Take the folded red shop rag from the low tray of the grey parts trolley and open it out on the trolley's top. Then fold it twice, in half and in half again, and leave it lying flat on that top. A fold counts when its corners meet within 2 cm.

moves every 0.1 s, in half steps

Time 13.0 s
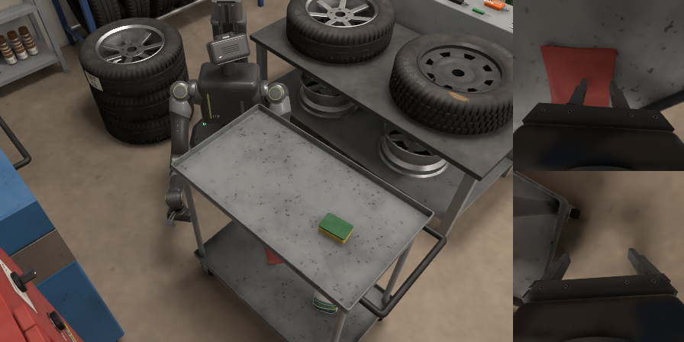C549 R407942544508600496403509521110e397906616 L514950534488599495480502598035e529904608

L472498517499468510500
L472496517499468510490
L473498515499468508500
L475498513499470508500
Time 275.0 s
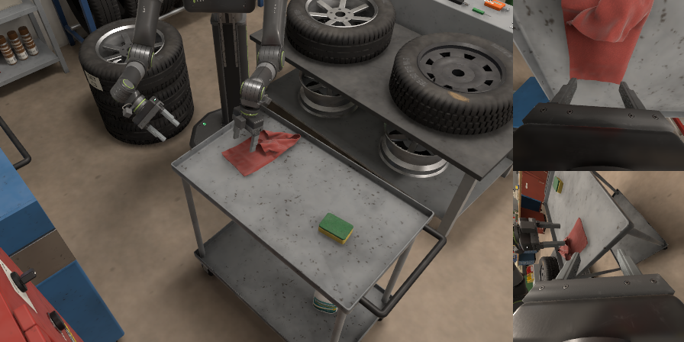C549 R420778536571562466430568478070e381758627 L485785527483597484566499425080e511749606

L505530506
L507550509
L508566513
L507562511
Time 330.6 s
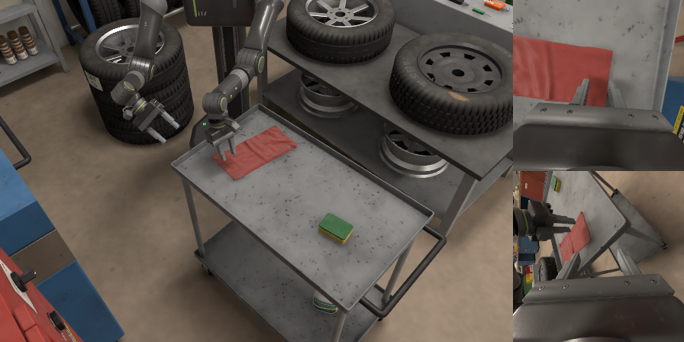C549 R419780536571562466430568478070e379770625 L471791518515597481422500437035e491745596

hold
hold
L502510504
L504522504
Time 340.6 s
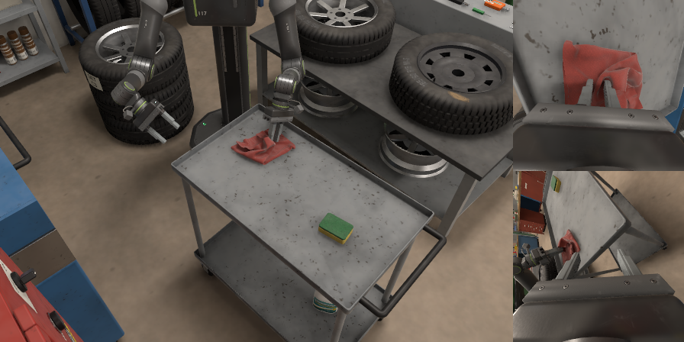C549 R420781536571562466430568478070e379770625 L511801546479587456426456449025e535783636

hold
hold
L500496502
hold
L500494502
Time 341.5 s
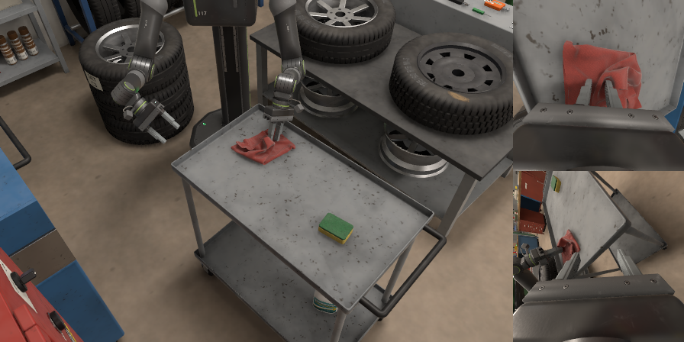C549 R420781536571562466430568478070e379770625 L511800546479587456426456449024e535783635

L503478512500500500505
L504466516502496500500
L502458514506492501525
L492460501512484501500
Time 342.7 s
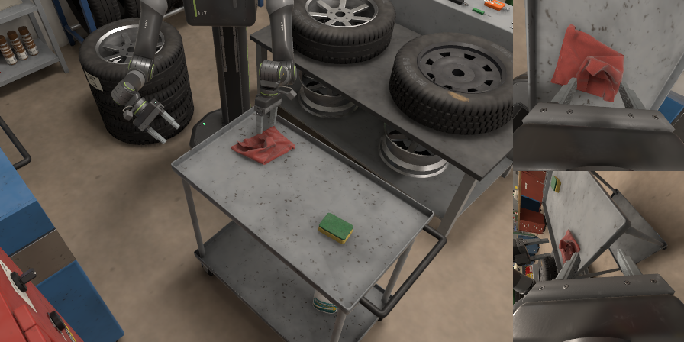C549 R419781536571562466430568478070e379770625 L505782545491596474446473420080e524773616

hold
hold
L500500500
hold
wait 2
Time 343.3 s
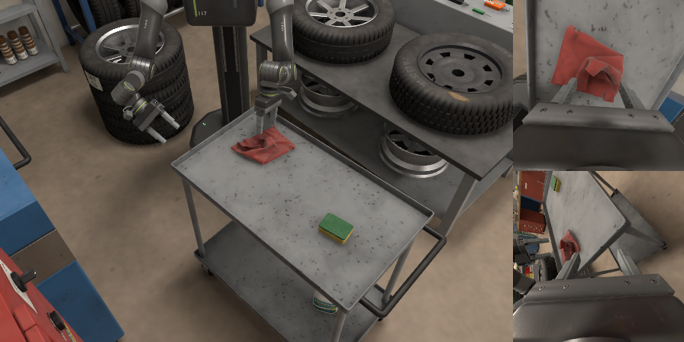C549 R419781536571562466430568478070e379770625 L505782544491596474446473420080e524773616

R500494502 L502494502
R500480502e501480494 L502482502e500482498
R500464502e501462494 L500464502e500464498
R500452502e501454494 L500452504e500456496
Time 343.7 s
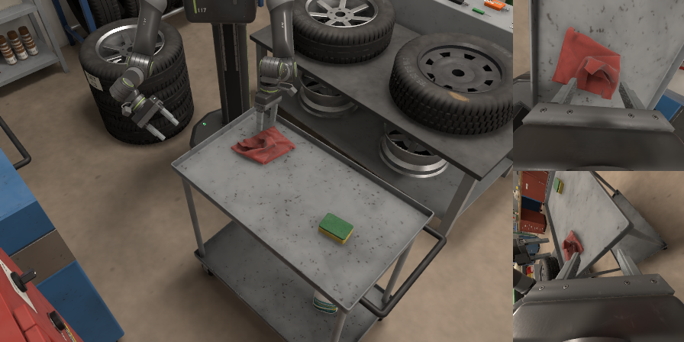C549 R419775536571562466430568478070e379766625 L505777544491596474446473420080e524769616

R500450504e501454494 L500450504e499456494
R500452502e501454494 L500454502e499456494
R500462502e504458496 L500462502e500460500
R500478502e504466500 L500478502e498470504
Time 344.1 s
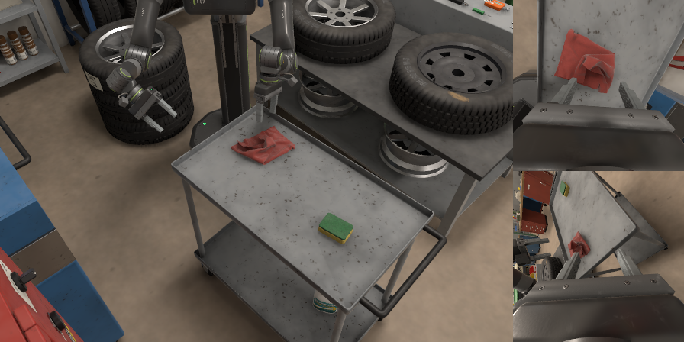C549 R419766536571562466430568478070e379757624 L505768545491596474446473420080e524760615

hold
hold
hold
hold
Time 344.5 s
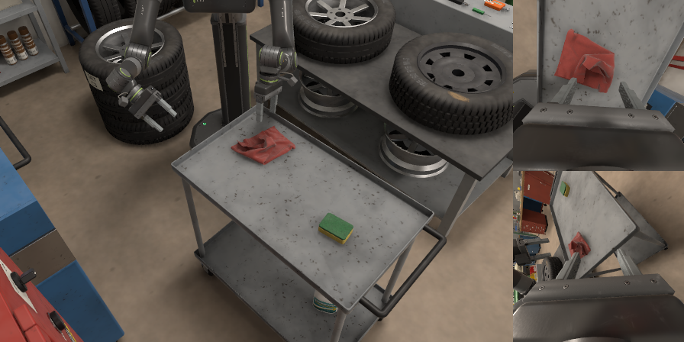C549 R419766536571562466430568478070e379756625 L505768544491596474446473420080e524758616

hold
L498506502500502498460
L494516503502504496460
L489524505505506493460
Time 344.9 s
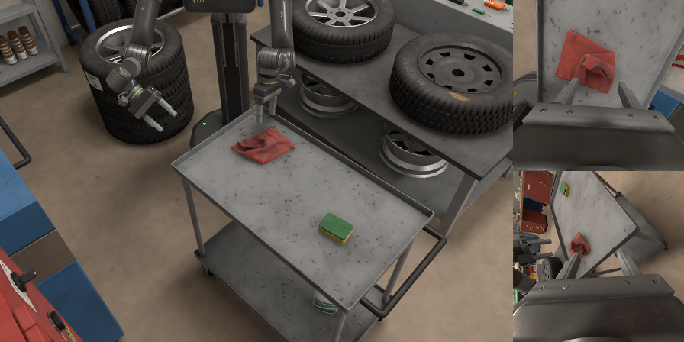C549 R419766536571562466430568478070e379756625 L504770545492597475444475421067e523759617

L487526506505508491460
L486528504505510489460
L486530504505510489462
L486530504505508491500
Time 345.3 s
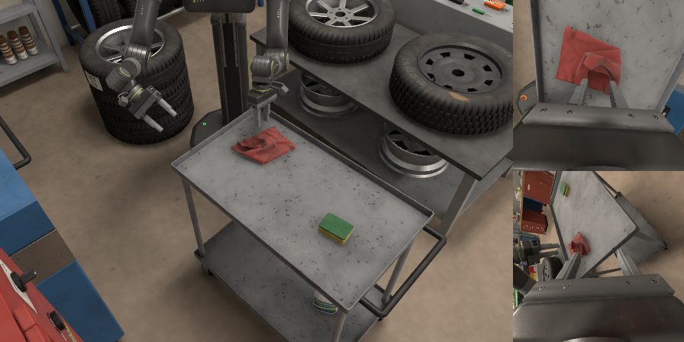C549 R419766536571562466430568478070e379756625 L501777545498598480437483424032e516760618

L487530506505508491500
L487530506503510490500
L488530503503510490500
L488530503505508491500
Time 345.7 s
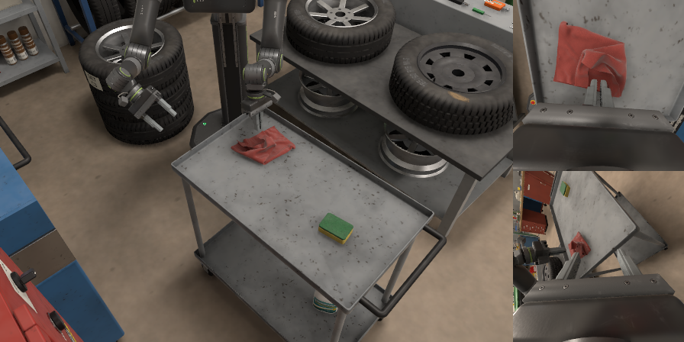C549 R419766536571562466430568478070e379756625 L498784546504598483431491429006e510761620

L490530503507508491500
L492534503509508493500
L498536504509506493500
L502536502509504493500
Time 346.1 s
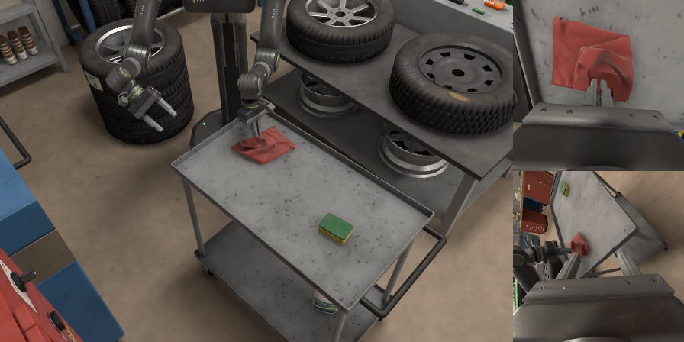C549 R419766536571562466430568478070e379756625 L496793546509599490427500432006e507760620

L500534502509504495500
L500532502506504497500
L500530502
L502524504500500500500
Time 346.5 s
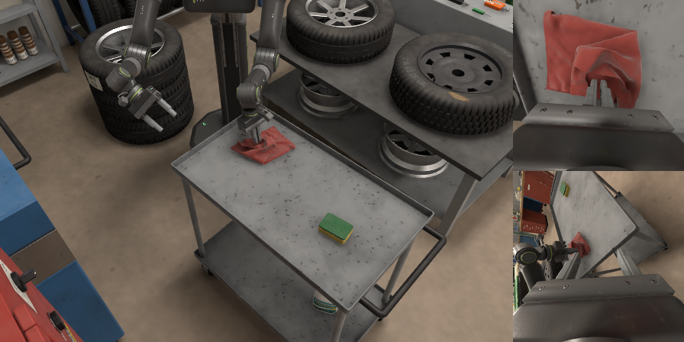C549 R419766536571562466430568478070e379756625 L496800546511599493425504434006e506760620

L502518502
L500510502
hold
hold
hold
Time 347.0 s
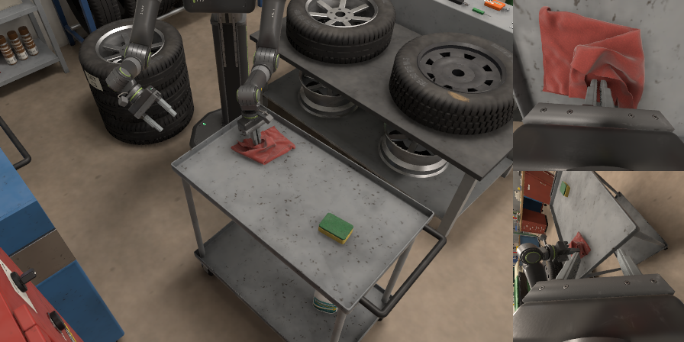C549 R419766536571562466430568478070e379756625 L496802546511599493425504434006e506760620

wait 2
L502500502
L502502502
L502502502
L500502502
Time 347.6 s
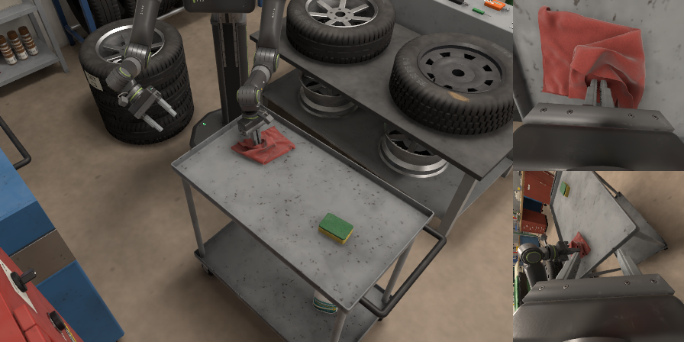C549 R419766536571562466430568478070e379756625 L496803546511599493425504434006e507760620

L500502502
L500502502500500500507
L502502504
L502502504
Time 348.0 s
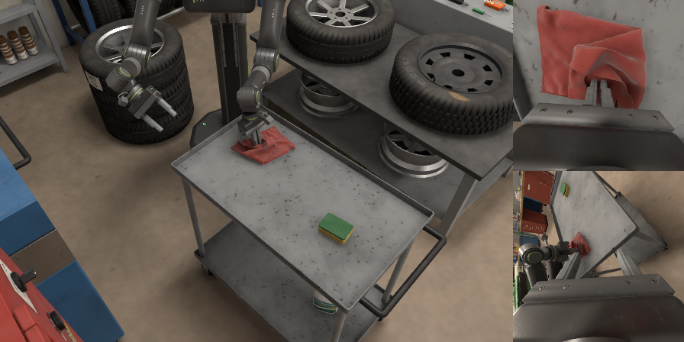C549 R419766536571562466430568478070e379756625 L496804546511599494425504434006e507760620

hold
L502502502
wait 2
L500502502
L502502502500500500507
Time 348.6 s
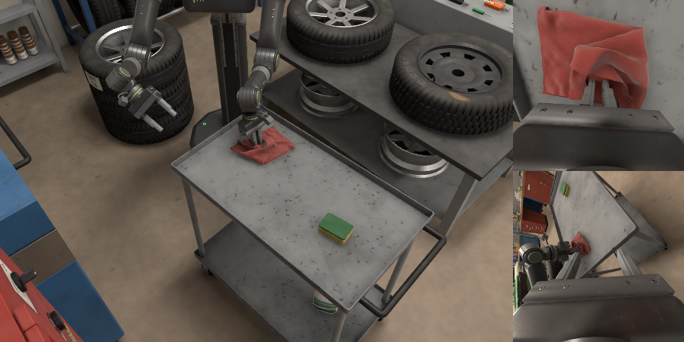C549 R419766536571562466430568478070e379755625 L496804546511599493425504434013e507760620

R502498502 L502502504
L505502506500500500514
L507502507
L507502507500500500509
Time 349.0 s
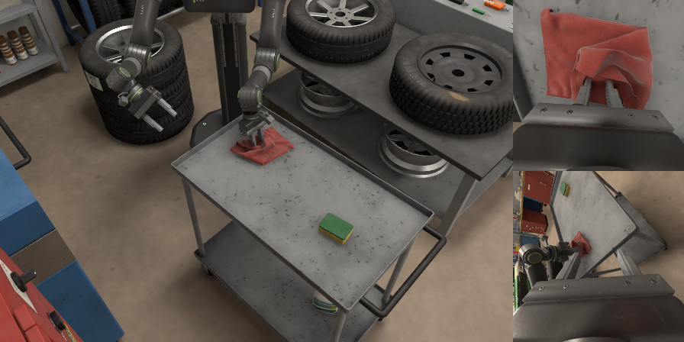C549 R419766536571562466430568478070e379756625 L497804546511599493425504434032e507761621

L509502509
L509502509500500500507
L507502507
L507502507502500498506
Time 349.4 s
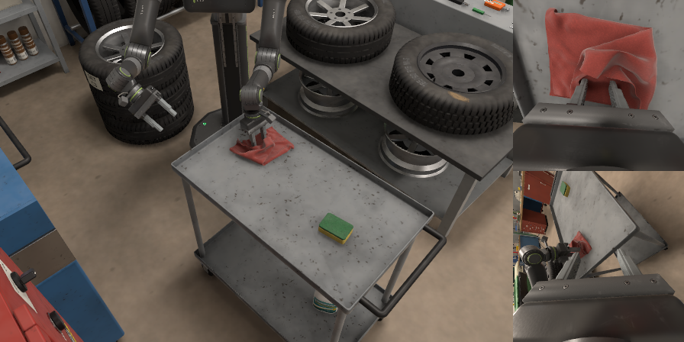C549 R419766536571562466430568478070e379756625 L498804548511599493425504434045e508762622

L509502509
L509504509500500500507
L509502509
L509502509502500500507
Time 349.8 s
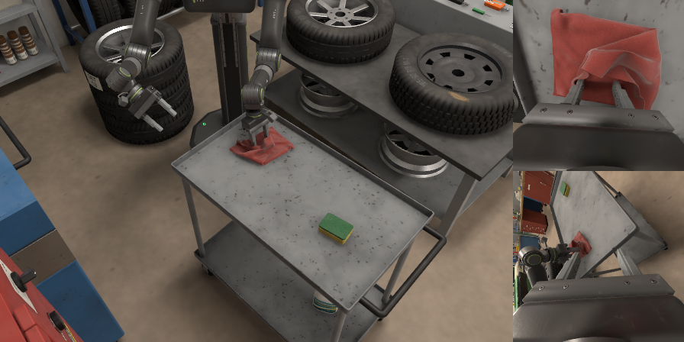C549 R419766536571562466430568478070e379756625 L500804549511599493425503434059e509763623

L509502509
L507502507500500498506
L507502507
L509502507502500500507
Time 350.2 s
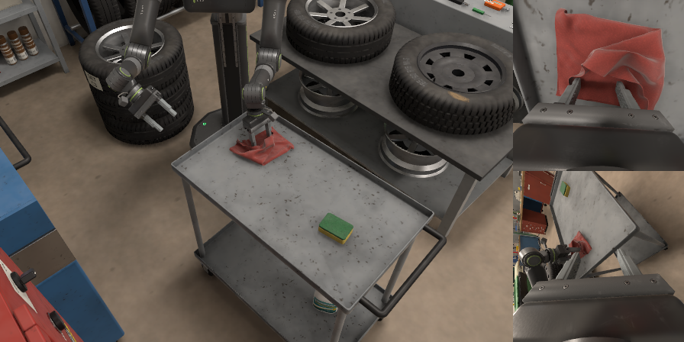C549 R419766536571562466430568478070e379756625 L501804550511599493425503434072e509763624

L509502509
L509504509500500498507
L509502509
L507504509502500500506
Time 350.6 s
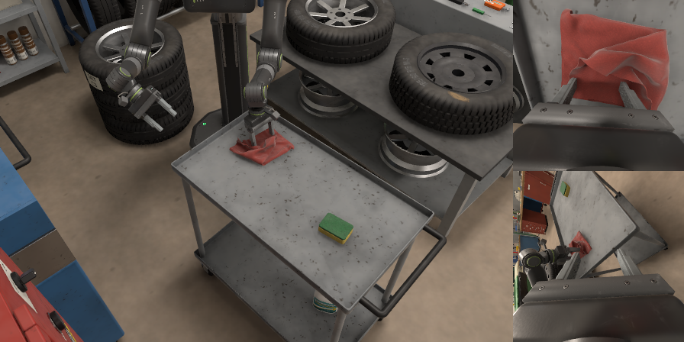C549 R419766536571562466430568478070e379755625 L502803551511599492425503434080e510764626

L507504507
L509502507502500498507
L509504509
L507504509502498500507
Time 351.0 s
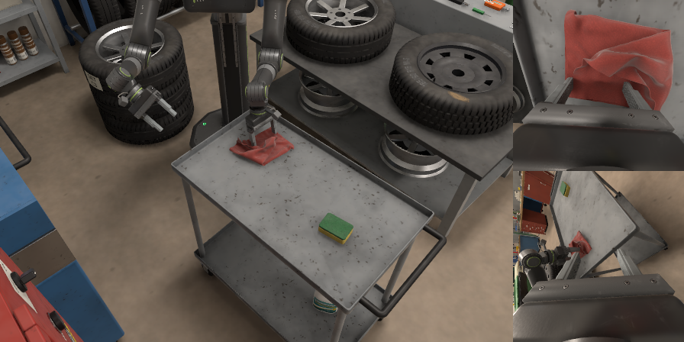C549 R419766536571562466430568478070e379755625 L503803552511599493425503434093e511765626

L509504509
L509502509502500498500
L509502509
L507504509
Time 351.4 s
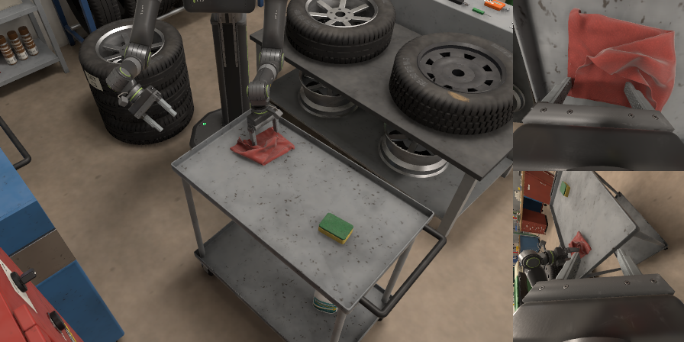C549 R419766536571562466430568478070e379755625 L505803553511599493425503434101e512765627

hold
L505504506502500500497
L504504504502500500490
L502504504502500498490
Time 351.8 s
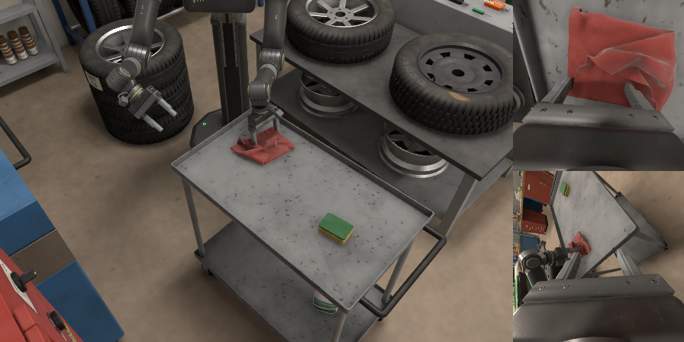C549 R419766536571562466430568478070e379755625 L505804553510599493425503434101e512765628

L502502504502500498490
hold
L504502504502500498509
hold
hold
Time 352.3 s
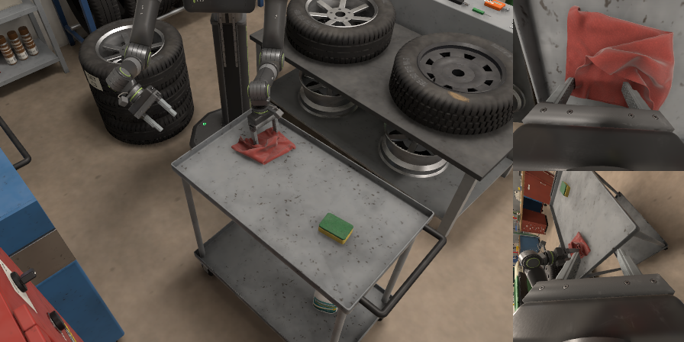C549 R419766536571562466430568478070e379755625 L505803553511599493425503434091e512765628

hold
hold
hold
hold
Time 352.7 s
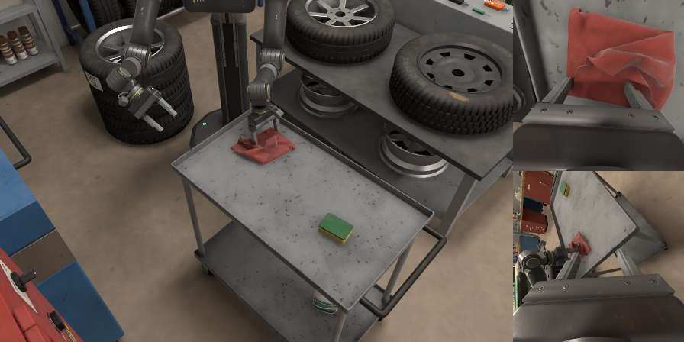C549 R419766536571562466430568478070e379755625 L505803553511599493425503434100e512765628

hold
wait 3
L502490502
L502474502
L500456502
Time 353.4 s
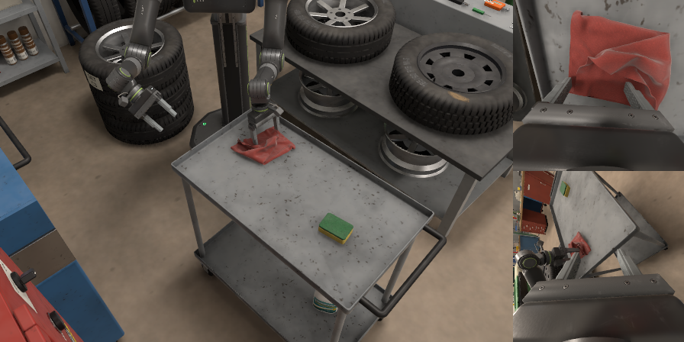C549 R419766536571562466430568478070e379756625 L505801553511599493425504434100e512765627

L504448500498498500500
L517452488495488509500
L531458474492480517500
L538466466490476521500
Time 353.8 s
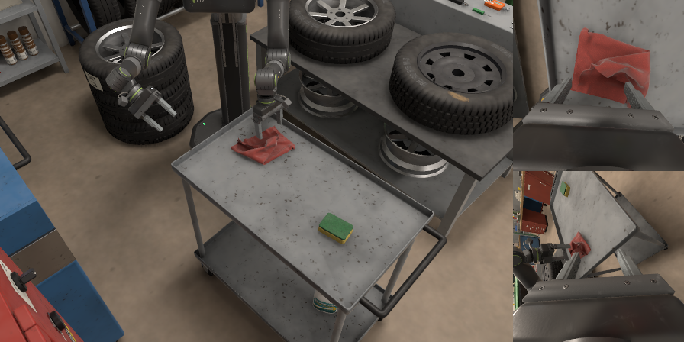C549 R419766536571562466430568478070e379756625 L510790549504599489433495426100e518763623

L538474466488476521500
L533478472490480517500
L526482479491484513500
L513488489495492509500
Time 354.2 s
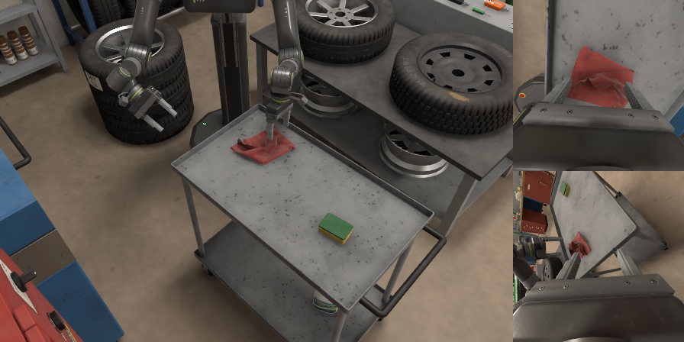C549 R420766536571562466430568478070e379756625 L516786543494598483445482418100e531760620

L504496500
L500498502500500500500
hold
L498500502500502500460
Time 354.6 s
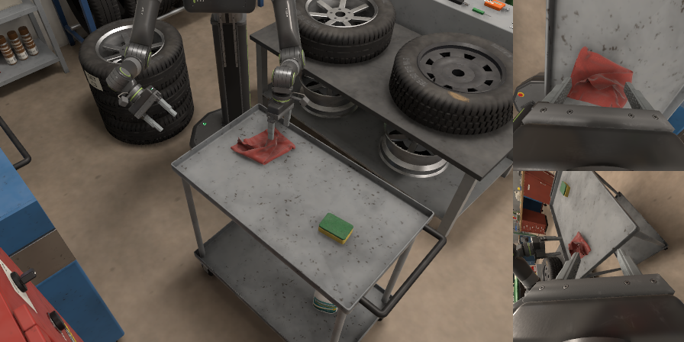C549 R419766536571562466430568478070e379756625 L516785543493598483445482418100e532759619

L496502504500508498460
L494502505500518496460
L491500507500526496500
L489500507500530496460
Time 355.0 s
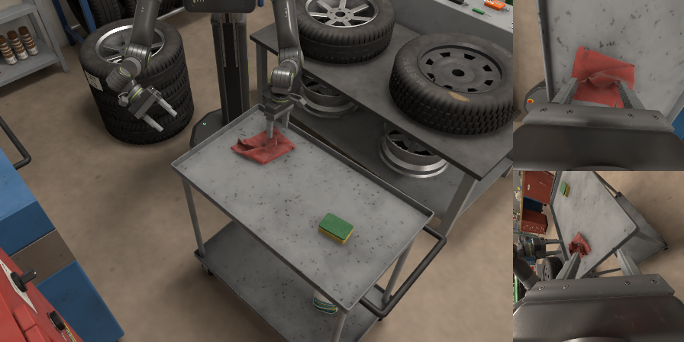C549 R419766536571562466430568478070e379756625 L515786544493598483435483426078e531760620

L489502507499532494460
L489504507499534494460
L489504507501534494460
L489502507501534494460
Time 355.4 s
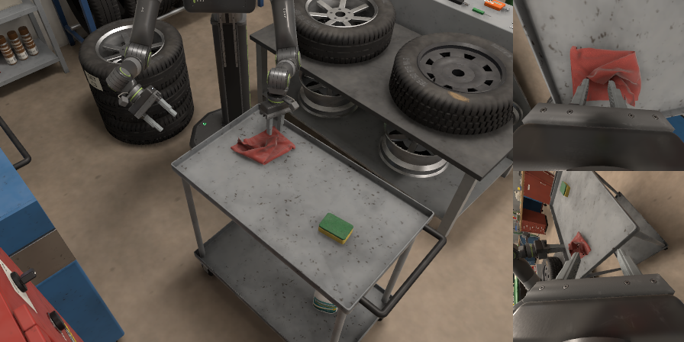C549 R419766536571562466430568478070e379756625 L512787545493599486416487448028e528760620

L489500505499534494472
L491502507499534494500
L489502507499534494500
L489502507499534494500
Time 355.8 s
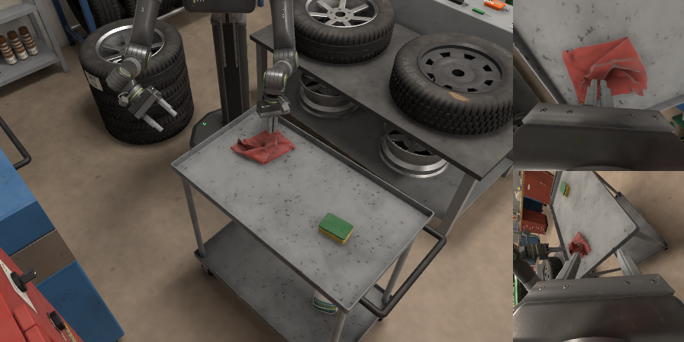C549 R419766536571562466430568478070e379756625 L509788546494599487404491472005e525761620

L489502507499534494500
L489502507499534494500
L489502507499534494500
L491504507501534494500
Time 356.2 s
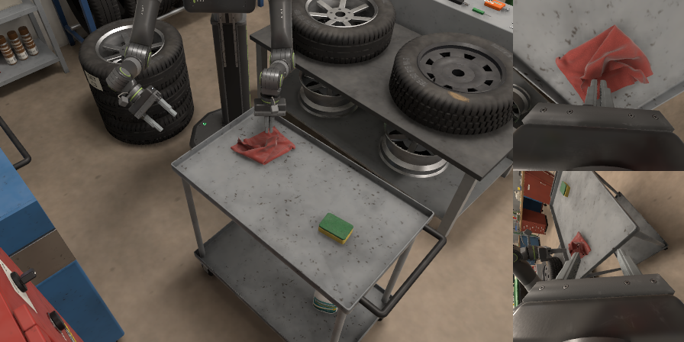C549 R419766536571562466430568478070e379756625 L507789547496599488400495498005e522761621

L491504507501534494500
L489502505499534494500
L489502505499534494500
L489502507499532494500
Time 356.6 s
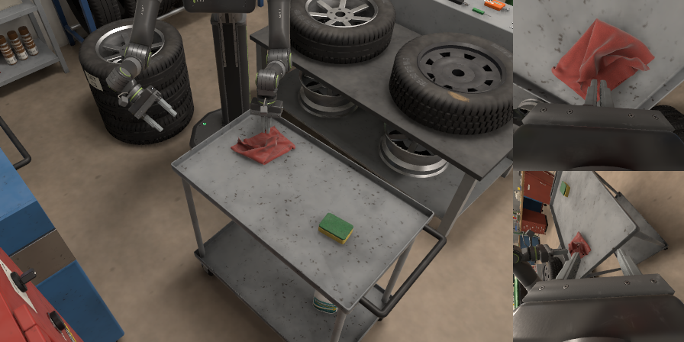C549 R419766536571562466430568478070e379756625 L505790548497599489402499522005e519762621

L491508507499530494500
L492516505500526496500
L496524504500514498500
L500530502
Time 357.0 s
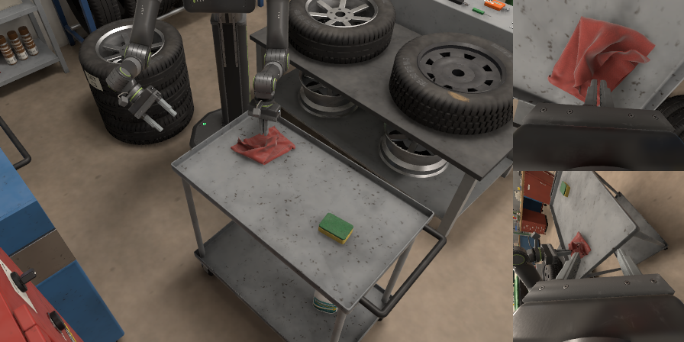C549 R419766536571562466430568478070e379756625 L503794549498599489408503539005e517763623

L500534502
L500534502
L500528502
L500522502
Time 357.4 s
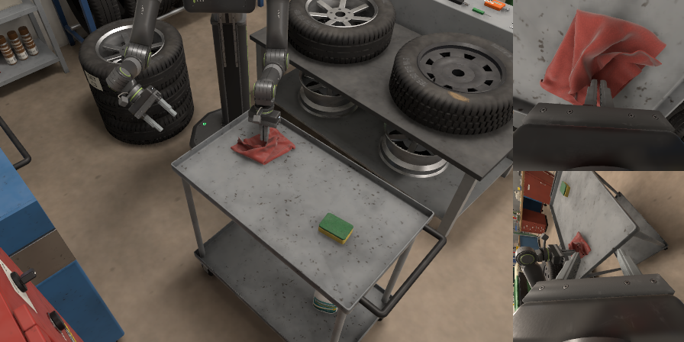C549 R419766536571562466430568478070e379756625 L503801549498599490408503539005e517764624

hold
L502502504
hold
L500498502
hold
